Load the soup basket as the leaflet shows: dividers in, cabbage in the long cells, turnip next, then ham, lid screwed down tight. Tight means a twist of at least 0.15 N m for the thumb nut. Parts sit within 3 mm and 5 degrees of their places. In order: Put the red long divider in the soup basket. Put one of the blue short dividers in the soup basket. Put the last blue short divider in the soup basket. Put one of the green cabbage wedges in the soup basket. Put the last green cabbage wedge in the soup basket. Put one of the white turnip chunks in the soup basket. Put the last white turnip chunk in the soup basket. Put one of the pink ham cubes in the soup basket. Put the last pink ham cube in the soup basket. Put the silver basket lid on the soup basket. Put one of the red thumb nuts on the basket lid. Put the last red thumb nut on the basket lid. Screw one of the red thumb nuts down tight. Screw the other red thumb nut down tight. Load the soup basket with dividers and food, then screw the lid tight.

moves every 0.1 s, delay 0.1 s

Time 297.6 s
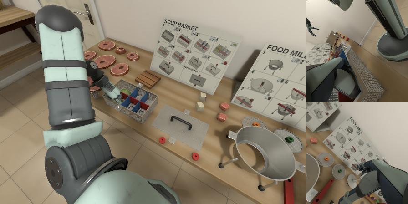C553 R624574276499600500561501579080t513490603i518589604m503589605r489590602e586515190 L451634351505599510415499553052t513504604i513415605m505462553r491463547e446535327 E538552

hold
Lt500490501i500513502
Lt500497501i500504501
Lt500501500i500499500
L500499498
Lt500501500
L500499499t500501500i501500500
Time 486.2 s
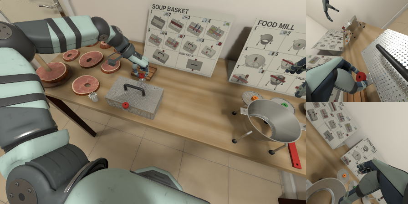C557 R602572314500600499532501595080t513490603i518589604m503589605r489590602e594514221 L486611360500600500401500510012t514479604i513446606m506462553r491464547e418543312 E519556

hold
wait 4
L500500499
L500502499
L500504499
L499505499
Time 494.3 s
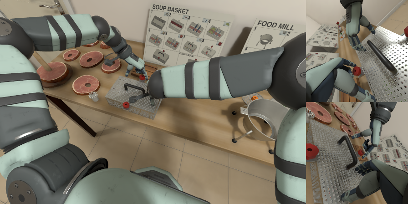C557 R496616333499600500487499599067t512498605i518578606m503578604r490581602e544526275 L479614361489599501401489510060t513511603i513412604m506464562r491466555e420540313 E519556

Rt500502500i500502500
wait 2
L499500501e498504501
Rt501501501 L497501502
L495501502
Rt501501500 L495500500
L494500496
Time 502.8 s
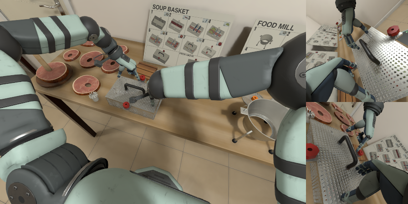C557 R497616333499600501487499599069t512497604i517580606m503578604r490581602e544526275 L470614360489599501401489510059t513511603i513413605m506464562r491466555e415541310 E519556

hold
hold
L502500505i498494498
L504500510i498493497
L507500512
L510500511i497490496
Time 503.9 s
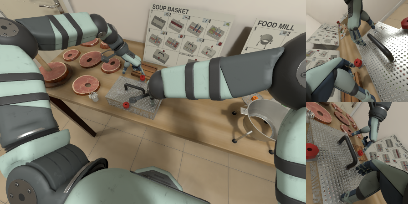C557 R497616333499600501487499599069t513497604i518580606m503578604r490581602e544526275 L476614366489599501401489510062t513511603i510407602m506464562r491466555e422541313 E519556

L505500493i502503502e497503500
L502500491i501506503
L500501490i501506503
L497500490i501505502
L494501490
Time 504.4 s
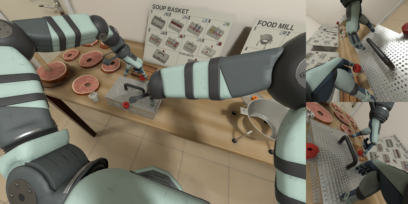C557 R496616333499600501487499599069t513497604i518580606m503578604r490581602e544526275 L477614362489599501401489510062t513511603i512407602m506464562r491466555e420542313 E519556

L490501491i502506502
L488500494i501507503
L488500498i500508503
L489500500
L491500504i498507502
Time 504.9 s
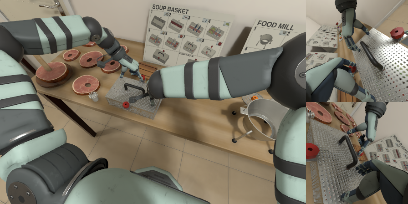C557 R496616333499600501487499599069t512497604i518580606m503578604r490581602e544526275 L472614358490599501401489510061t513511603i515411604m506464562r491466555e415541310 E519556

L494500507i498503501
L498500509i499498499
L501500510i500496499
L505500510i500496499
L508500509i500494498
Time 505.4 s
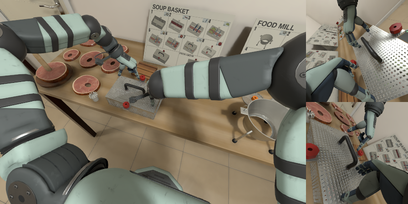C557 R497616333499600501487499599069t512497604i517580606m503578604r490581602e544526275 L470614362489599500401489510058t513511603i513416605m506464562r491466555e416541311 E519556

L511500508i499492497
L513500507i499490496
L514500503i499487495
L513500499i501487495
L510499494i502488496
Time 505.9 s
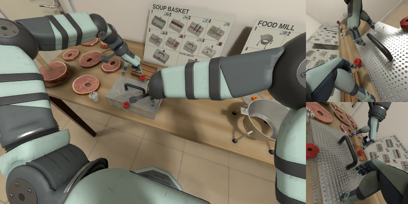C557 R497616333499600501487499599069t512497604i517580606m503578604r490581602e544526275 L475614366489599501401489509059t513511603i511415605m506464562r491466555e421542313 E519556

L506499491i502490496
L503499489
L500500489i501503501
L497500490i500506503
L494500491i500506503
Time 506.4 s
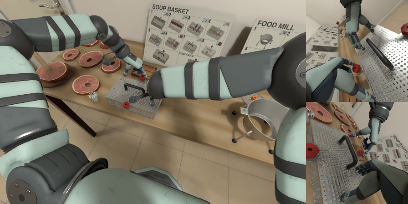C557 R497616333499600501487499599069t512497604i518580606m503578604r490581602e544526275 L477614361489599501401489510063t513511603i513406601m506464562r491466555e420541312 E519556

L491500492i500506502
L489501493i500508503
L488501497i500508503
L490501501i499508503
L492500504
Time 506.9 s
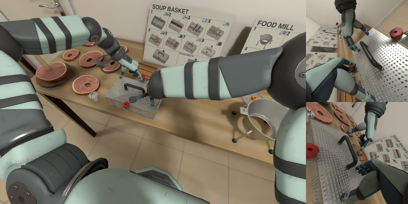C557 R496616333499600501487499599069t512497604i518580606m503578604r490581602e544526275 L472614358489599501401489510061t513511603i514411604m506464562r491466555e415541310 E519556

L495499506i498503501
Li500498499
Li500497499
Li500497499
hold
L501500501i500496499
L501500503
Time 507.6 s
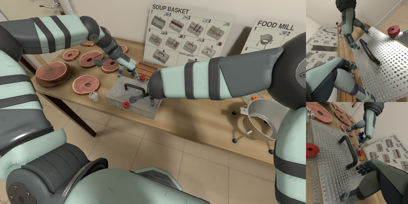C557 R497616333499600501487499599069t512497604i517580606m503578604r490581602e544526275 L470614360489599501401489510059t513511603i513414605m506464562r491466555e415541310 E519556

L502500505i500496498
L502500505i499495498
L503499506
L504499506i498493498
L505500506
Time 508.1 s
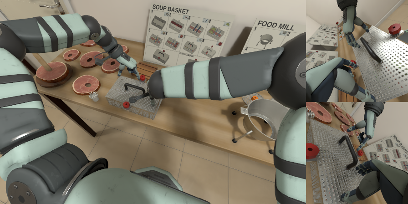C557 R497616333500600501487499599069t512497604i517580606m503578604r490581602e544526275 L470614362489599500401489510059t513511603i514414605m506464562r491466555e417541311 E519556

L506500506i497492496
L507499506i497490496
L508499505i497489495
L508499504i498487494
L509499502i500486494
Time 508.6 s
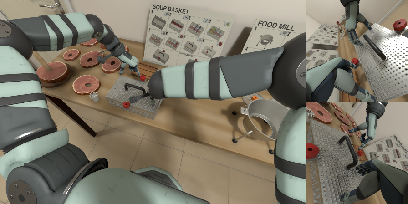C557 R497616333500600501488499599069t512497604i517580606m503578604r490581602e544526275 L472614365489599501401489510058t513511603i511416605m506464562r491466555e420541312 E519556

L508499501i501488495
L507500500i502490496
L507500500i503492497
L507500499i503496498
L506500499i502505502
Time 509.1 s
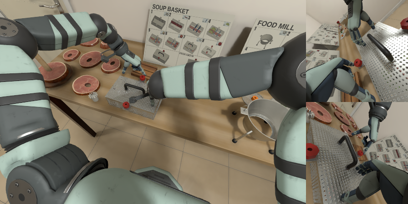C557 R497616333499600501487499599069t512497604i518580606m503578604r490581602e544526275 L475614366489599501401489510064t513511603i511403600m506464562r491466555e422541313 E519556

L505500497i500508504e499504502
L504500495
L503500495
L502500495i500502501
L500500494i501502501
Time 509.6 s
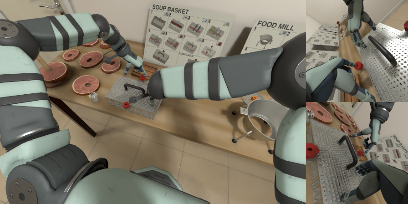C557 R497616333499600501487499599069t512497604i518580606m503578604r490581602e544526275 L477614364489599501401489510061t513511603i512410603m506464562r491466555e421542314 E519556

L500500493
L499501493i502503501
L498501494i503503502
L497500495i503504502
L496500495
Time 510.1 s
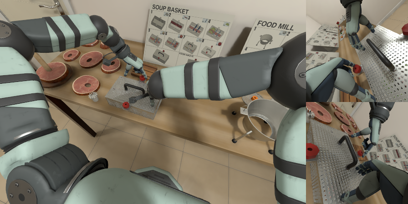C557 R496616333499600501487499599069t512497604i518580606m503578604r490581602e544526275 L477614361490599501401489510062t513511603i512409603m506464562r491466555e419542312 E519556

L496501495i502506502
L495501495
L494501496i500507502
L494500497i499506502
L495500498
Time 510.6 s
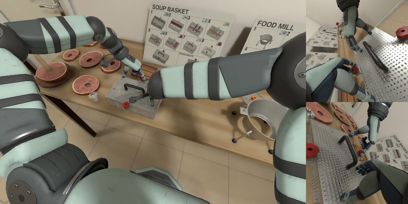C557 R496616333499600501487499599069t512497604i518580606m503578604r490581602e543526275 L475614359490599501401490510061t513511603i515410603m506464562r491466555e416542311 E519556

L495500498i498505502
L494500499
L494500501
L494500501i499500500
L495500502i499497499
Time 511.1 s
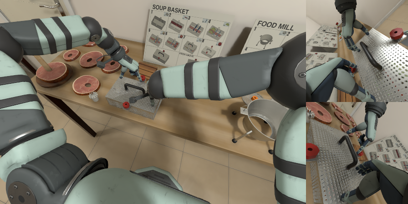C557 R497616333499600501487499599069t512497604i517580606m503578604r490581602e544526275 L473614358489599501401489510058t513511603i513415605m506464562r491466555e414542310 E519556

L496500503i500496499
L497500504
L499500505i499497499
L500500506
L501500507
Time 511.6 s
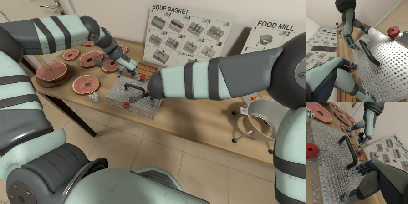C557 R497616333499600501487499599069t512497604i517580606m503578604r490581602e544526275 L470614360489599500401489510060t513511603i515412604m506464562r491466555e414542310 E519556

R501512496 L502501508
L504501508i497497498
R501513496 L505501507i496495498
L506500506i495493497
L506500505i496491496
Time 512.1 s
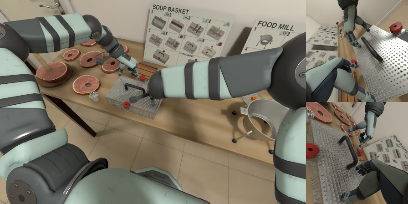C557 R497616333499600501487499599069t512497604i517580606m503578604r490581602e544526275 L471614363489599500401489510058t513511603i514416606m506464562r491466555e417542312 E519556

L506499505i497489496
L508499504i498488495
L509499503i499488495
L508499502i501488496
L507499501i503492497
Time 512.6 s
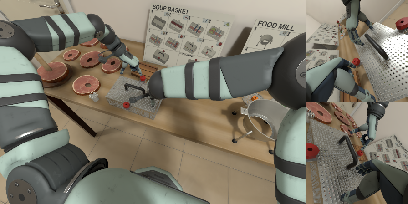C557 R497616333499600501487499599069t512497604i517580606m503578604r490581602e544526275 L473614365489599501401489510060t513511603i509411603m506464562r491466555e420542313 E519556

L507500500i504496499
L506500499i503499500
L506500499i502500500
L506499499i501504502
L505500497i500506502
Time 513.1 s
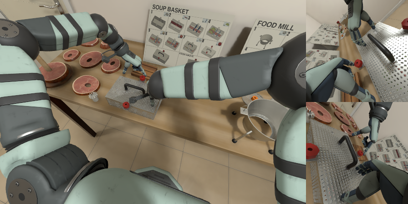C557 R497616333499600501487499599069t512497604i518580606m503578604r490581602e544526275 L476614366489599501401489510064t513511603i513405601m506464562r491466555e422542314 E519556

L504500495i500505502
L503500495
L501500495i501502501
L500500494
L500500493i501503501
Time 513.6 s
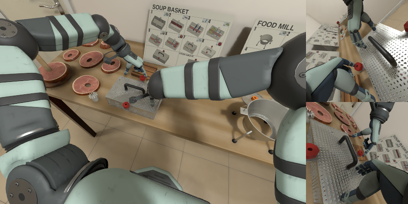C557 R496616333499600501487499599069t512497604i518580606m503578604r490581602e544526275 L477614364489599501401489510061t513511603i512410603m506464562r491466555e421542313 E519556

L499500493
L498501494
L496501494i501504502
L496500494i502505502
L496500495i502507502
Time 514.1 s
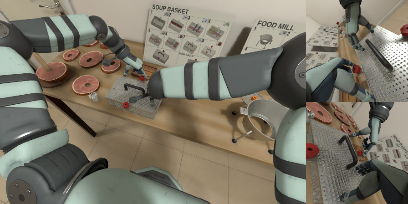C557 R496616333499600501487499599069t512497604i518580606m503578604r490581602e543526275 L477614361490599501401489510062t513511603i512408602m506464562r491466555e418541312 E519556

L496501496
L495501497i500507502
L494500497
L494500497i499508502
L494500498i499509503
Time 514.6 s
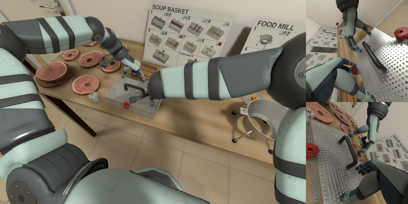C557 R496616333499600501487499599069t512497604i518580606m503578604r490581602e543526275 L475614358490599501401490510061t513511603i514410603m506464562r491466555e416541310 E519556

L494501500i499507502
L494501501i499505501
L495500501i499496499
L496500502i500492498
L497500503i500492498
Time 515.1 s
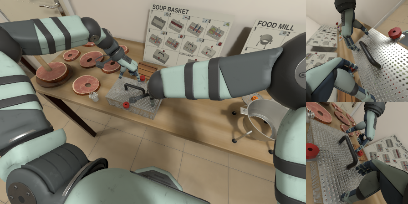C557 R497616333499600501487499599069t512497604i517580606m503578604r490581602e544526275 L472614358489599501401489510056t513511603i513420606m506464562r491466555e414541309 E519556

L497500504i500495499
L498500505
L500500506
L502500506
L502501506i498497499
